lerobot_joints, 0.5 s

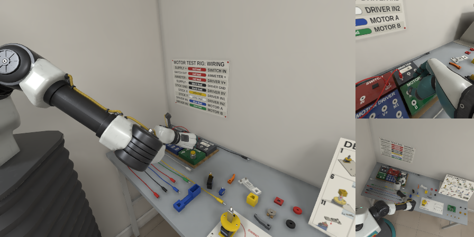R joints -29 49 88 -18 -53 156, 314 -632 86, 62 -21 -76, -24 -97 7, 18, tips 16 23 124, 15 69 125, 6 44 72, -10 40 64, -21 39 56. Torso joints 452. Base. Camera -459 -511 580, 91 -7 -41, -11 -99 -7
{"j1.pos": -29.4, "j2.pos": 49.1, "j3.pos": 88.3, "j4.pos": -18.4, "j5.pos": -53.0, "j6.pos": 156.4, "grip.pos": 19, "thumb_x.pos": 15.5, "thumb_y.pos": 23.5, "thumb_z.pos": 124.1, "index_x.pos": 15.4, "index_y.pos": 69.4, "index_z.pos": 125.0, "middle_x.pos": 6.3, "middle_y.pos": 43.5, "middle_z.pos": 72.3, "ring_x.pos": -9.6, "ring_y.pos": 40.1, "ring_z.pos": 64.4, "little_x.pos": -21.5, "little_y.pos": 39.2, "little_z.pos": 56.4, "t1.pos": 452.1, "forward.pos": 0.0, "left.pos": 0.0, "turn_left.pos": 0.0}

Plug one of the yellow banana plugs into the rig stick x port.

{"j1.pos": -35.7, "j2.pos": 36.4, "j3.pos": 104.5, "j4.pos": -27.2, "j5.pos": -70.2, "j6.pos": 160.0, "grip.pos": 19, "thumb_x.pos": 15.7, "thumb_y.pos": 23.1, "thumb_z.pos": 124.0, "index_x.pos": 15.3, "index_y.pos": 69.7, "index_z.pos": 124.8, "middle_x.pos": 6.2, "middle_y.pos": 43.8, "middle_z.pos": 73.5, "ring_x.pos": -9.6, "ring_y.pos": 40.1, "ring_z.pos": 66.4, "little_x.pos": -21.6, "little_y.pos": 39.5, "little_z.pos": 59.4, "t1.pos": 452.0, "forward.pos": 0.0, "left.pos": 0.0, "turn_left.pos": 0.0}
